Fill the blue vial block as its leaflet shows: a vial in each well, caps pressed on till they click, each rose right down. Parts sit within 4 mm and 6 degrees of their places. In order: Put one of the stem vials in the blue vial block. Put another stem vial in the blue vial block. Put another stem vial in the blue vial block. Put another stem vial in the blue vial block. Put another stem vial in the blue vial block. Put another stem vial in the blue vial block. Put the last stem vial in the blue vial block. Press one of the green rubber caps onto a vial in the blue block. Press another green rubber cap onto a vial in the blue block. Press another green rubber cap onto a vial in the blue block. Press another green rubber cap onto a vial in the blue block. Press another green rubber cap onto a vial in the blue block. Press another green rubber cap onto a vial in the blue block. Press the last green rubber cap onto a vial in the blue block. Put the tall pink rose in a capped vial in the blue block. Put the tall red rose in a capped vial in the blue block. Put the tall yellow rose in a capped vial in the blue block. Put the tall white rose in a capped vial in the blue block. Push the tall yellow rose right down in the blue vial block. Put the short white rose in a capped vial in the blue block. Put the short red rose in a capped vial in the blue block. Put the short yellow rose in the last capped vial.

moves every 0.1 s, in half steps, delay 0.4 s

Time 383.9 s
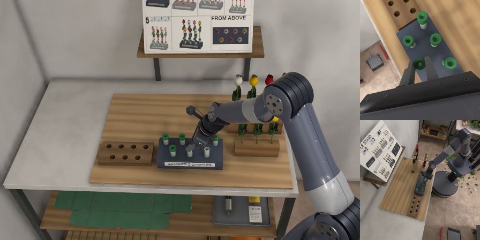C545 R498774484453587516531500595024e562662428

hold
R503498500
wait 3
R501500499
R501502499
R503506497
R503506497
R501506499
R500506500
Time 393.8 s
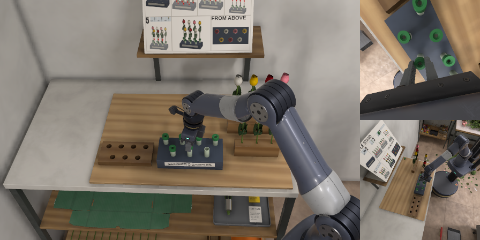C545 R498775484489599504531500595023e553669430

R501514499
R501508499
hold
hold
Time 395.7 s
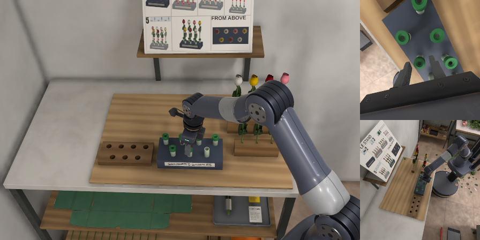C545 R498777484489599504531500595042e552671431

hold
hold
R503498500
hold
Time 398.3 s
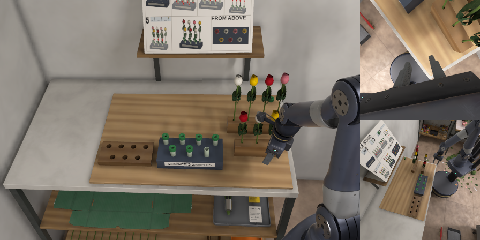C545 R568764462479597509540500592042e593643404

R593494504501506501500
R586496517503508503500
R567502535501508504500
R547506560501508504500
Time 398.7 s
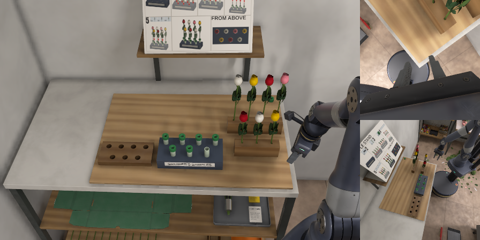C545 R589764462477597511544500590042e599642402

R530508577504508504500
R517510587506508506500
R513510591506510506500
R511510592506510506500
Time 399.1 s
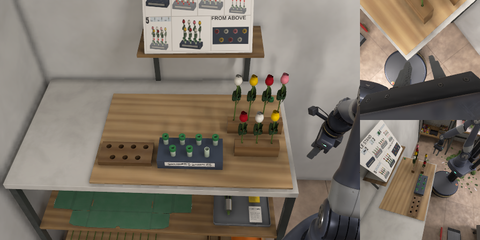C545 R605764467474596514549500587042e605643405

R513510594506510506500
R514508592506508506500
R514508595507508507500
R511508595507510507500
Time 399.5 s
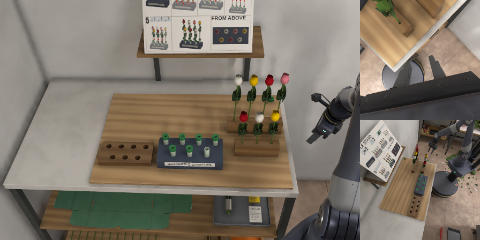C545 R609766487471594519554500584042e610648419

R511508595507510507500
R508508595507510507500
R501512593506510506500
R491516589506508506500
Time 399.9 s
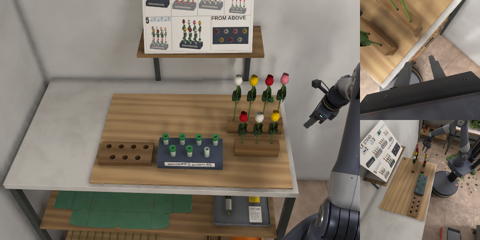C545 R612768508468592524560500580042e613656432

R480520586506508506500
R469524583507508504500
R458526580506508503500
R453528578506508503500
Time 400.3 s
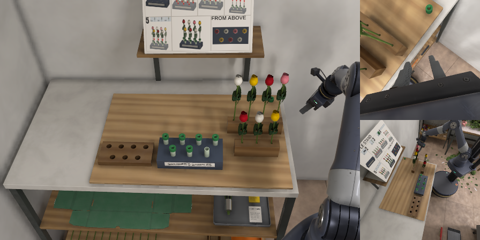C545 R612771528465589530565500576042e616667444

R455530577507508504500
R455534577506506506500
R455538571504506504500
R452542563504506501500
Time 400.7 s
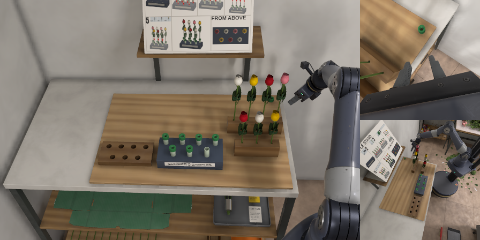C545 R605777547464587534569500572042e613679455

R461538546
R474530525
R487518510
R493506501501500501500
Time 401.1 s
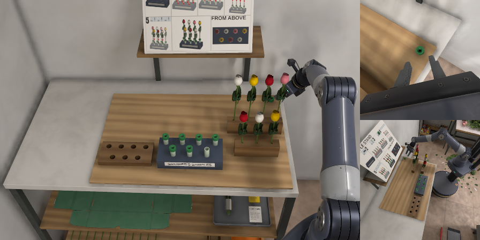C545 R595785563463585539573500569042e609695464

hold
hold
hold
hold
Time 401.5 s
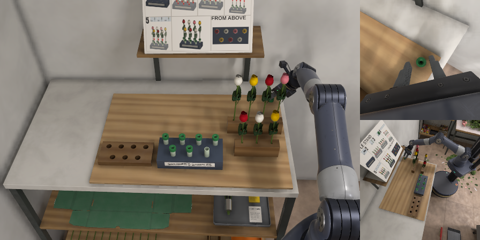C545 R590791568464584540573500568042e606705468

hold
hold
R499496499
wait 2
R500498497
R500502497
R500506500
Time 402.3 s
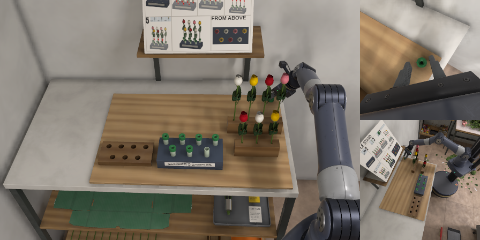C545 R589791568463584540573500568042e605705468

R499514501
R496522504
R496524504
R499518504
R501508501
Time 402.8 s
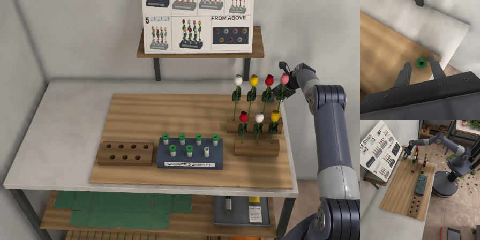C545 R589792568463584540573500568042e605706469

hold
hold
hold
R499498499500500500460
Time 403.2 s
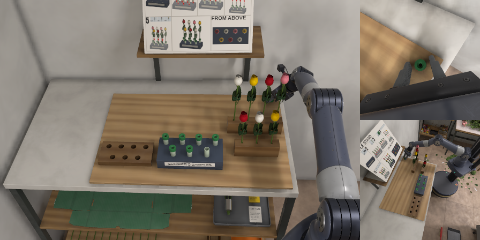C545 R589797570463584540573500568042e605711470

R499498499500500500460
R499498499500500500460
R500496497500500500467
hold
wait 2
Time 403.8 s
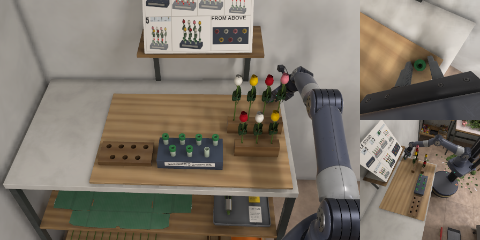C545 R589797570463584540573500568033e605712470

hold
R503486494
R506470489
R520456478500498500500
R535448464500494500500
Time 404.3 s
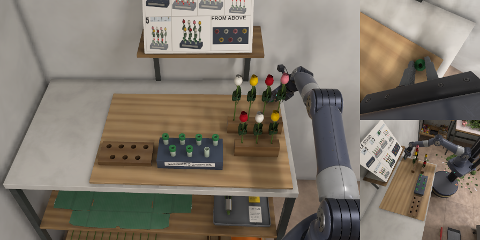C545 R589797570463584540573500568024e605711470

R549448450500492500500
R556456443500490500500
R562458437500488500500
R561460436500488500500
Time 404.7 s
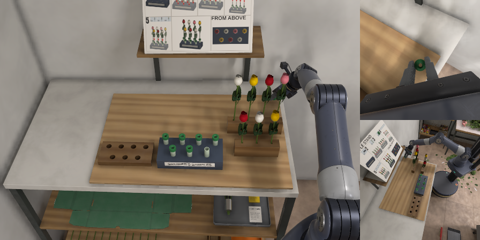C545 R592790566463584539573500569024e606705468

R554464432500490500500
R545466426499488499500
R528470420499488499500
R511474414497488500500
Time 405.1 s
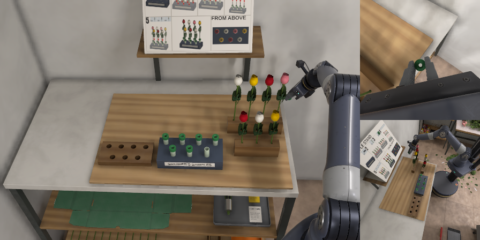C545 R605781554460584537567499574024e613690462

R502476410499488501500
R497476405500488500500
R495478405499488499500
R492480405499490499500
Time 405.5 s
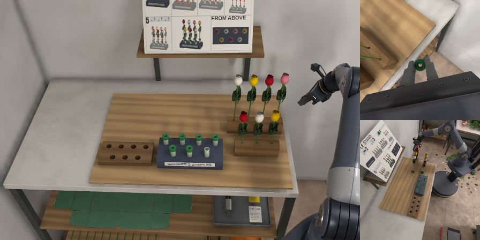C545 R613774538457584534561499579024e619678453

R490486406499494501500
R486492408499496501500
R483494408
R482492409
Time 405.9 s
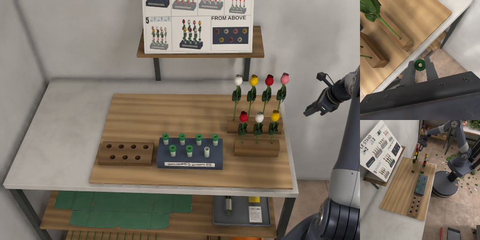C545 R613769518455584530554499584024e619666442

R480492408
R483492408
R483492405
R482494404
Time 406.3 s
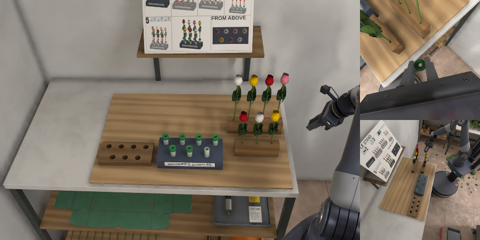C545 R611767497454584528552500585024e618656430

R475494413
R463494430
R444496454
R424498476
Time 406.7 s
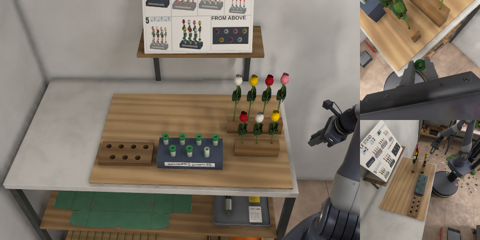C545 R607765474454584529552500585024e614647414

R412500493
R408502500500500500500
R408502503
R407500504
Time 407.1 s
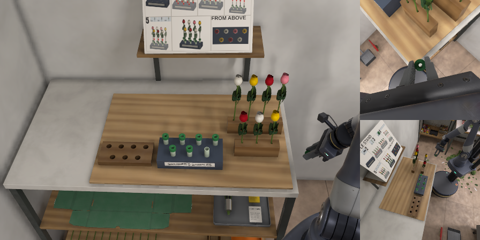C545 R598765463454584528552500585024e610644406

R407500507
R407498507
R408500505
R408500505
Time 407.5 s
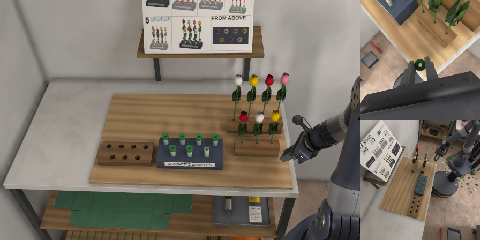C545 R577765463455585528552500585024e602643404

R404502504
R405502503
R404500504
R405496508
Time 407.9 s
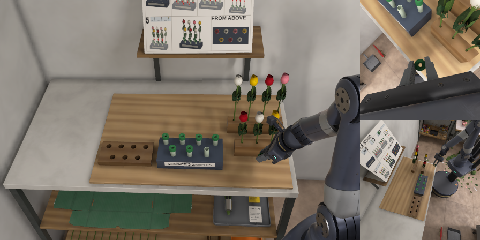C545 R557765463455585528552500585024e594643405

R411498520
R422502534
R434506553
R444508568
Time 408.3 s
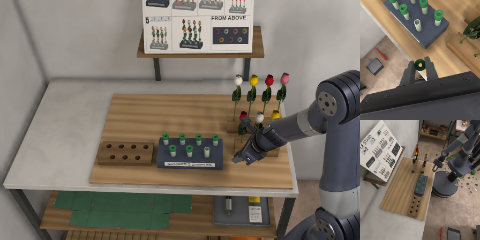C545 R536766463455585528552500585024e586644408

R455516569
R468524562
R484528541
R495524518
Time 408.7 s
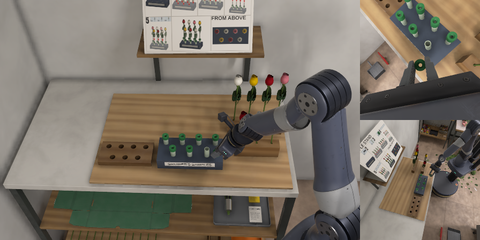C545 R520767472454584528552500586024e576649414

R501512504
R503504500
hold
hold
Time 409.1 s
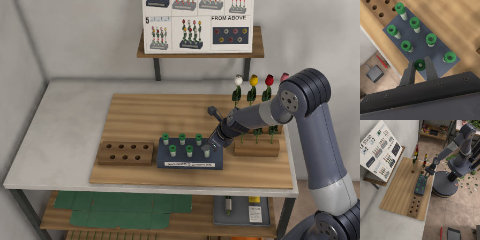C545 R513773483454584528552500586024e570656424

hold
hold
hold
R503500500
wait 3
R501500499
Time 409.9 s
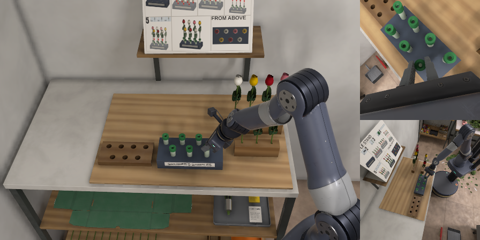C545 R513774483454584528552500586024e569657425

R501504499
hold
R500504500
R500504500
R500504500
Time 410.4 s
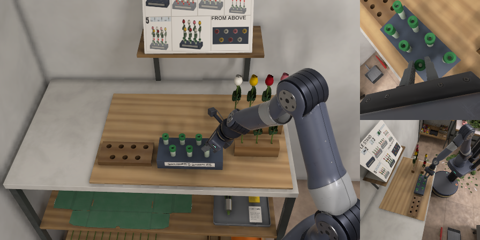C545 R513774483454584528552500586024e569657425

R501504499
R501504499
hold
hold
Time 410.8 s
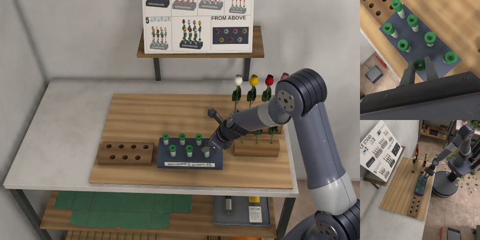C545 R513776483454584528552500586024e568658426

R501500499
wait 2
R501502499
R501506501
R501508501
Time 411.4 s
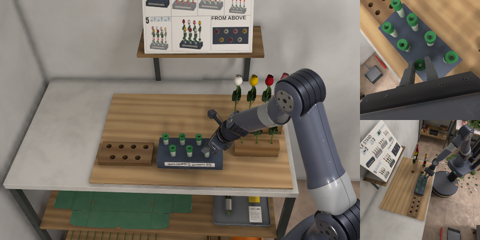C545 R513776483454584528552500586024e568658427

R501508499
R503508497
R503512497
hold
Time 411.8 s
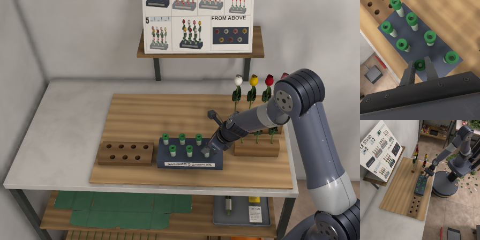C545 R513777484454584528552500585024e568659427

R501514499
hold
hold
hold
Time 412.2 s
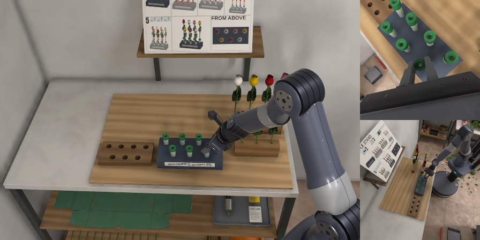C545 R513777484453584529552500585024e567659427

R503508497
R503500497
R501488499
R501476499
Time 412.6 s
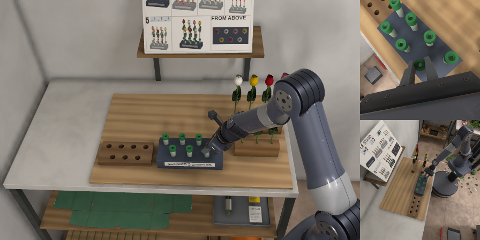C545 R513778484453584529552500585024e567659428

R501476499
R501484499
R501490499
hold
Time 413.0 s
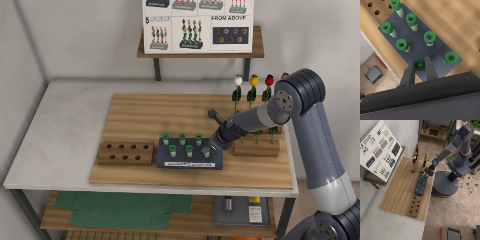C545 R513776484454584528552500586024e568658427

hold
hold
R501504499
R501508499
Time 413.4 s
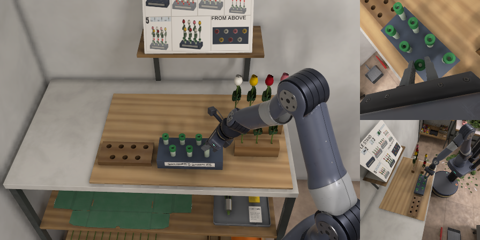C545 R513773484454584528552500586024e569657425

R501516499
R501520499
R501516499
R501510499
hold
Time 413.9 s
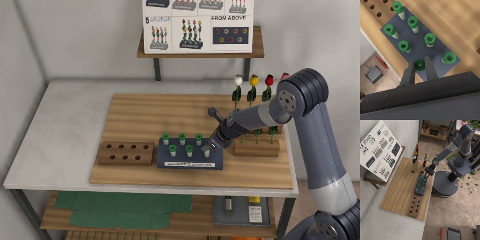C545 R513774484454584528552500586024e569657425

hold
hold
R501500499500500500518
hold
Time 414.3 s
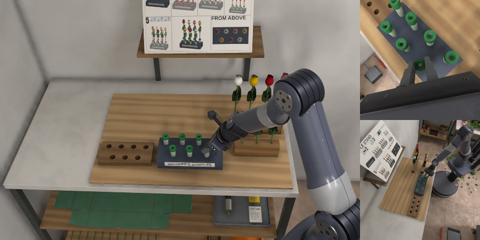C545 R513778484454584528552500586024e567659427

R501500499
hold
hold
hold
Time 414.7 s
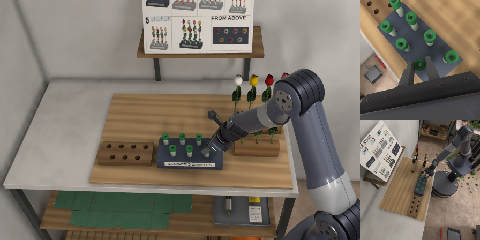C545 R513778483454584528552500586032e567659427

hold
R500490500
R500482500
R501470499
R501464499
R501468499
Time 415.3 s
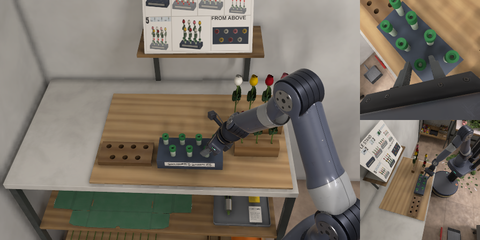C545 R513778483454584528552500586042e567659427

R501478499
hold
hold
hold
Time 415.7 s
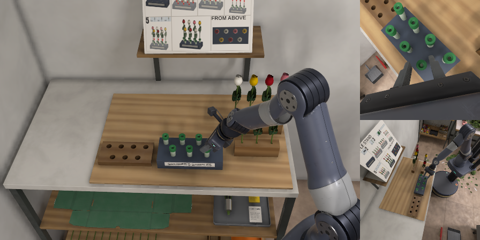C545 R513772483454584528552500585042e570656424

R503492492500500500486
R503486480501502501500
R506476466501504504500
R508470453503504506500
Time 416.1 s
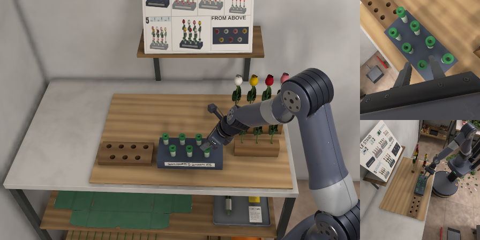C545 R513769483454584528552500586042e571655423

R512464444506504506500
R514462442504504504500
R511462442503504506500
R508468448503504506500
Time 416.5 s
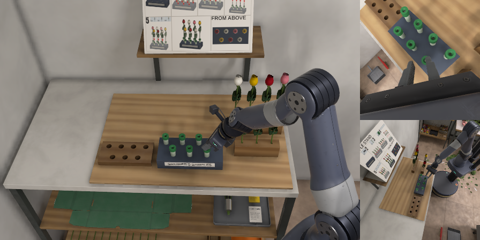C545 R514766478453583530554500584028e572652419

R508478462503504503500
R506486477
R503492489500500503500
hold
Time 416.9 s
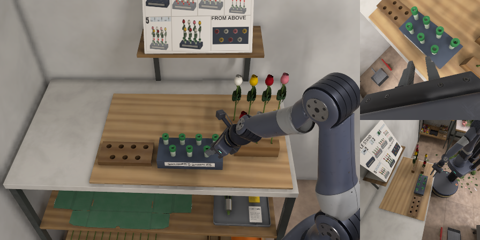C545 R517758466451580534556500583028e578646406

R501500501500500500500
hold
hold
hold
